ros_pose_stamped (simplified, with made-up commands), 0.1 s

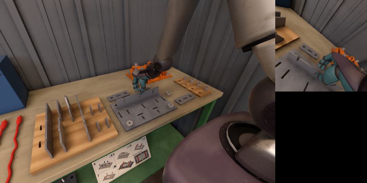R 533 -12 64, 7 2 -100, 100 5 7, 16, tips 15 31 124, 24 62 125, 6 62 125, -10 41 60, -22 40 55. Base. Camera 60 273 434, 71 -42 -56, -50 -87 1
pose: {position: {x: 0.5332, y: -0.0117, z: 0.0642}, orientation: {x: 0.687, y: 0.726, z: 0.031, w: 0.016}}
gripper: {position: 0.0157}
thumb: {thumb_x: 0.0152, thumb_y: 0.0313, thumb_z: 0.1241}
index: {index_x: 0.0237, index_y: 0.0621, index_z: 0.1248}
middle: {middle_x: 0.0058, middle_y: 0.0617, middle_z: 0.1249}
ring: {ring_x: -0.0100, ring_y: 0.0411, ring_z: 0.0601}
little: {little_x: -0.0217, little_y: 0.0400, little_z: 0.0546}
base: {forward: 0.0000, left: 0.0000, turn_left: 0.000}

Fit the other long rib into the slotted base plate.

pose: {position: {x: 0.5327, y: 0.0089, z: 0.0856}, orientation: {x: 0.658, y: 0.752, z: 0.032, w: 0.015}}
gripper: {position: 0.0170}
thumb: {thumb_x: 0.0151, thumb_y: 0.0309, thumb_z: 0.1242}
index: {index_x: 0.0237, index_y: 0.0622, index_z: 0.1249}
middle: {middle_x: 0.0065, middle_y: 0.0633, middle_z: 0.1248}
ring: {ring_x: -0.0100, ring_y: 0.0411, ring_z: 0.0621}
little: {little_x: -0.0217, little_y: 0.0400, little_z: 0.0576}
